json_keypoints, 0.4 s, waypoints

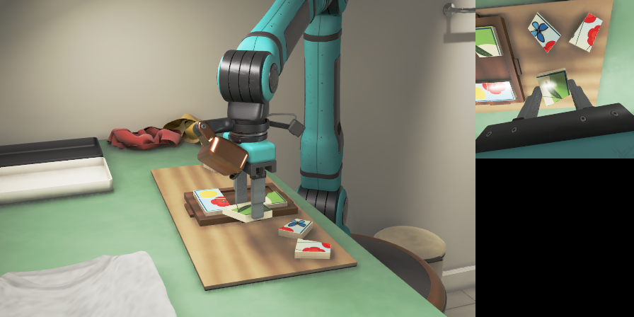R 217 576 82, 0 0 -100, -51 86 0, 52. Camera 146 1482 459, 9 -95 -31, -100 -10 -1
{"arm": {"points": [217.1, 576.0, 201.8, 235.2, 544.9, 81.7, 198.0, 607.0, 81.9]}}

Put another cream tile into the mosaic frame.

{"arm": {"points": [213.9, 495.6, 214.1, 242.0, 478.9, 93.9, 184.4, 512.0, 94.2]}}
